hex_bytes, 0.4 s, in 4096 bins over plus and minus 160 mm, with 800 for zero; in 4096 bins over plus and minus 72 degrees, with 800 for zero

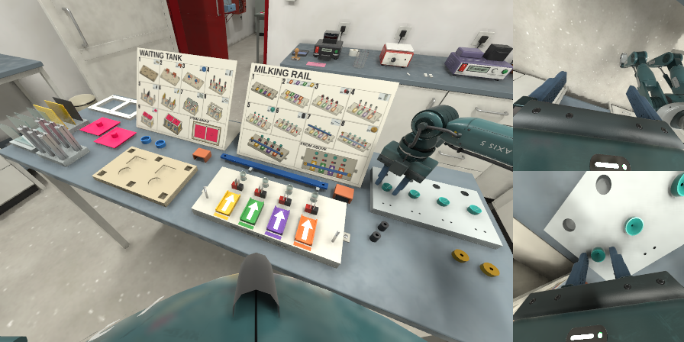R 379 437 373, 0 100 0, 62 0 -78, 39. L -472 267 106, 0 100 0, 98 0 -19, 110. Base. Head 0 45. Camera 473, 0 71 70, 100 0 0

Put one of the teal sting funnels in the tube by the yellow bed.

7FF8038058098077FFD35800800800800800800000800800800800800
